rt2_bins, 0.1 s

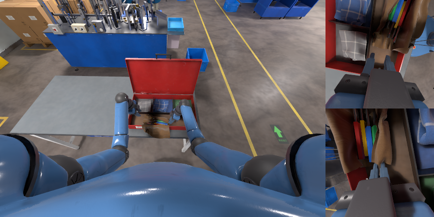R 494 -65 826, -19 40 -89, 96 -9 -25, 8. L 522 187 928, 9 -27 -96, -99 3 -11, 30. Base. Head 0 58. Camera 99 0 1671, 53 0 -85, 0 -100 0

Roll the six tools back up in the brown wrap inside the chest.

0 129 129 128 128 126 128 241 128 128 128 128 128 128 172 128 128 128 128 128
